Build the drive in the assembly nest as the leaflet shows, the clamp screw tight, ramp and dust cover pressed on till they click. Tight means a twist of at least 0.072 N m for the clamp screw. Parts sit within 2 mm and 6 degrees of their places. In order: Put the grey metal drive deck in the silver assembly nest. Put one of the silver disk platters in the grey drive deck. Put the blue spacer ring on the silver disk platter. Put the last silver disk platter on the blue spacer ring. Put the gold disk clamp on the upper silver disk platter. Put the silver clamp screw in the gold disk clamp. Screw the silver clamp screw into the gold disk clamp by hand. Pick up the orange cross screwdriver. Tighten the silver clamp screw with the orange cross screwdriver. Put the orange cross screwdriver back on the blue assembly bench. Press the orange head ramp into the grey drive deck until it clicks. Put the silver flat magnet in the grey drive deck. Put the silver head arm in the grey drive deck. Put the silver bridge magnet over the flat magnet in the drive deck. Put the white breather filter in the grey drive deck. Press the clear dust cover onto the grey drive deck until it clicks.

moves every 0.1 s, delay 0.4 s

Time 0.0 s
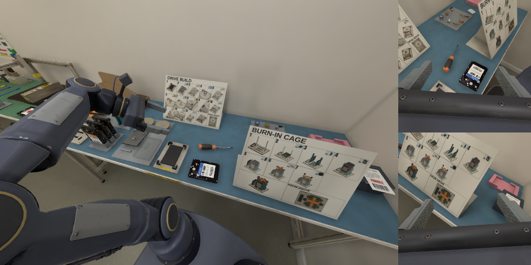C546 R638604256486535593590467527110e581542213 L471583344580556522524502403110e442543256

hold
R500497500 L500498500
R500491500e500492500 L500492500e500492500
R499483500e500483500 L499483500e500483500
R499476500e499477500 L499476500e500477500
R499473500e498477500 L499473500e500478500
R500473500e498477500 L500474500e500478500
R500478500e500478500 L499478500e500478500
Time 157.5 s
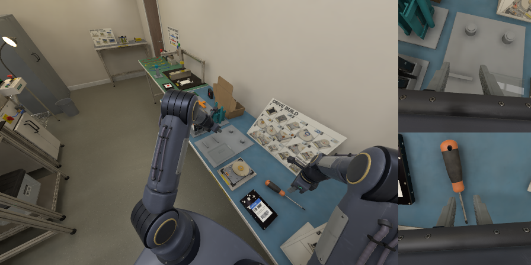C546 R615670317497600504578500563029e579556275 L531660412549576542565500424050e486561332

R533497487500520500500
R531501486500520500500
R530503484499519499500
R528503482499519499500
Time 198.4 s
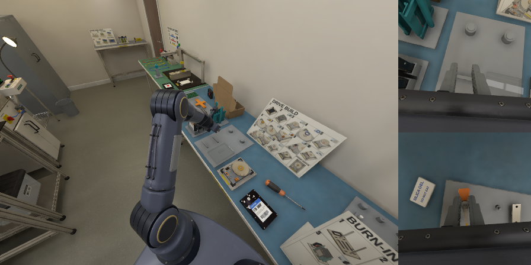C546 R688673254482597482428500570013e628586246 L530659412549577541565500424024e478561335

hold
R488497510500504500500
R477495522500509500500
R467492534500513499500
R462491539500515500500
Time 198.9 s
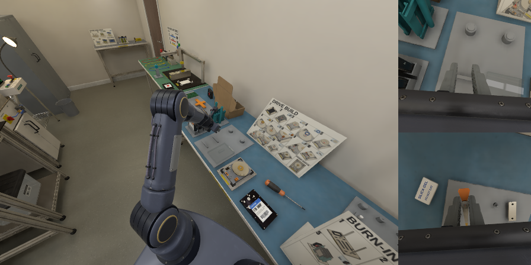C546 R688669254482597482428500570013e627584245 L530660412549577542565500424024e478561335

R458490541500517500500
R456490541500518500500
R456490540501518500500
R457491539501517501500
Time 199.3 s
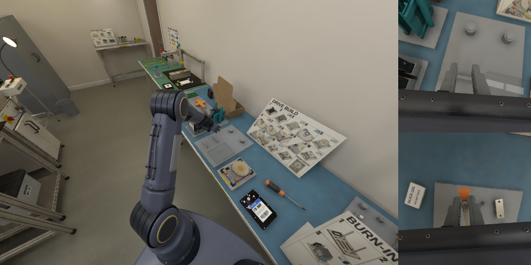C546 R680668262480597483436500577013e624579248 L530660412549577542565500424024e478561335

R456491538500517501500
R454491538500517500500
R454490536501517500500
R452490536501518500500
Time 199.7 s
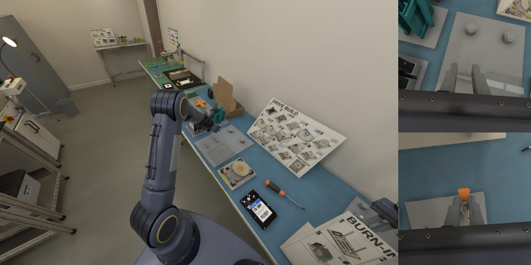C546 R663664279477597489457500590013e616570253 L530660412549577542565500424024e478561334

R452491535500518500500
R453491533500518500500
R452492533500518501500
R451493533501518501500
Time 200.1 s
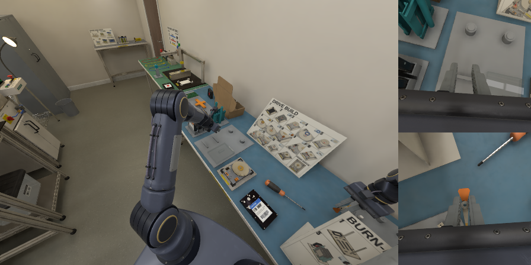C546 R645661294475597495480500598013e607563256 L530660412549577542565500424024e478561334

R450498531501518500500
R449502529500518500500e476492513
R449506528500518500500
R449508527500518500500
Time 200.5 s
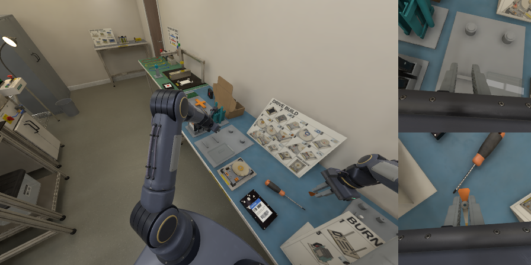C546 R628658307475597500502500600013e598557258 L530660412549577541565500424024e478561334

R449508525501517500500
R448508524501517500500
R448508523501518500500
R446509522500518500500
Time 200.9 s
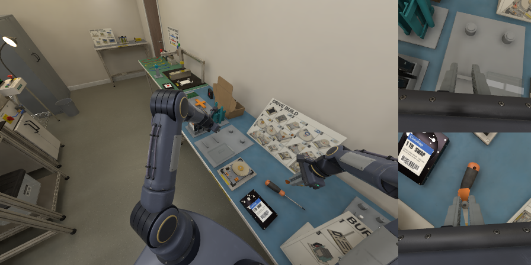C546 R605659321476597508531500595013e589553263 L530660412549577541565500424024e478561334

R447508520500517500500
R447508519501517500500
R447508518501517501500
R447508517500517501500
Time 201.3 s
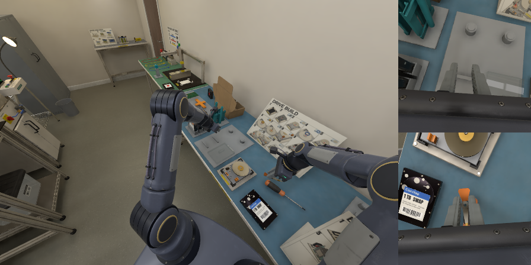C546 R584662332479597514553500585013e578552269 L530660412549577541565500424024e478561334

R448508517500517500500
R452509514501515500500
R466514509501511500500
R482518504501506500500
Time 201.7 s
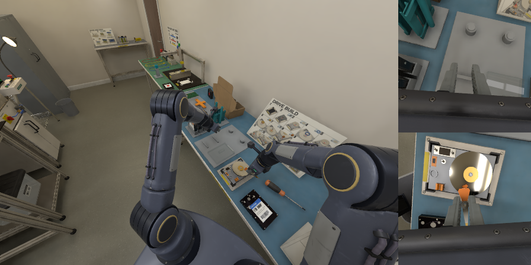C546 R565666339482597518570499571013e563553275 L530660412549577541565500424024e478561334

R494513501
hold
R500499499
hold
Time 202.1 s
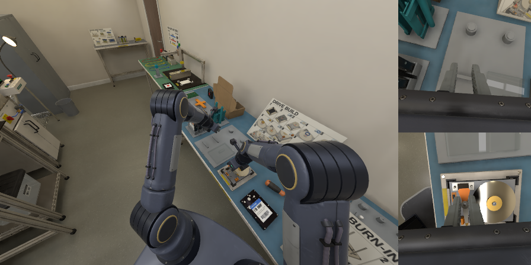C546 R544671347487597522585499553013e547556280 L530660412549577541565499424024e479561334

hold
hold
R501500498
R502500497
hold
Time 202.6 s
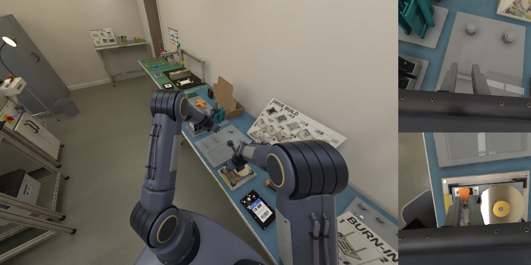C546 R542674347487597523586499551013e545558282 L530660412549577541565500424024e478561334

hold
hold
R502499500
R504500501
R503501501
